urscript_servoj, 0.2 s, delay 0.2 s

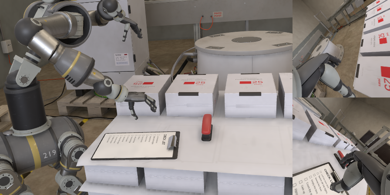R joints -61 41 53 115 35 9 37, 344 -559 724, 29 -6 -96, 93 -23 29, 58, tips 12 4 104, 18 75 106, 3 75 105, -11 75 102, -23 76 91. L joints 123 7 -75 118 52 -115 97, 590 -95 927, 0 0 -100, -100 0 0, 81, tips 13 10 103, 18 -89 104, 3 -89 105, -11 -90 102, -24 -88 86. Torso joints 86. Camera -294 -1655 1222, 48 81 -33, 84 -54 -9
servoj([-1.0620, 0.7232, 0.9281, 2.0128, 0.6168, 0.1589, 0.6531]) # right
rq_move(71) # right
set_thumb([0.012, 0.004, 0.104]) # right
set_index([0.018, 0.075, 0.106]) # right
set_middle([0.003, 0.075, 0.105]) # right
set_ring([-0.011, 0.075, 0.102]) # right
set_little([-0.023, 0.076, 0.091]) # right
servoj([2.1455, 0.1142, -1.3036, 2.0642, 0.9105, -2.0130, 1.6875]) # left
rq_move(0) # left
set_thumb([0.013, 0.010, 0.103]) # left
set_index([0.018, -0.089, 0.104]) # left
set_middle([0.003, -0.089, 0.105]) # left
set_ring([-0.011, -0.090, 0.102]) # left
set_little([-0.024, -0.088, 0.086]) # left
set_torso([0.086])

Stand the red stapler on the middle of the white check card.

servoj([-0.9252, 0.8799, 1.0441, 1.9979, 0.7199, -0.2732, 0.7611]) # right
rq_move(65) # right
set_index([0.018, 0.075, 0.105]) # right
set_ring([-0.011, 0.076, 0.102]) # right
set_little([-0.023, 0.077, 0.091]) # right
